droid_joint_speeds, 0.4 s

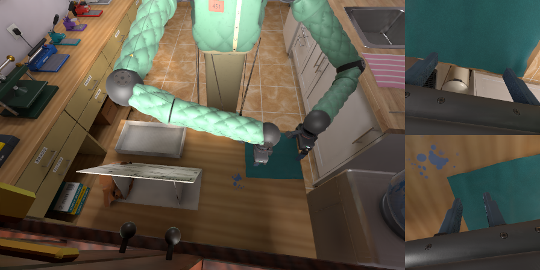R joints 81 10 -106 96 78 -74 -2, 660 176 94, 0 0 -100, -100 0 0, 36. L joints 6 50 -20 122 50 -101 127, 563 377 59, 0 0 -100, -100 0 0, 110. Torso joints 822. Base. Camera 1025 19 868, -52 -10 -85, -11 99 -5

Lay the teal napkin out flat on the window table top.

[-0.06, -0.05, -0.01, -0.19, -0.01, 0.04, -0.12, 0.68, -0.04, -0.03, -0.06, -0.09, -0.08, 0.12, -0.04, 0.00, 0.002, 0.000, 0.000, 0.000]
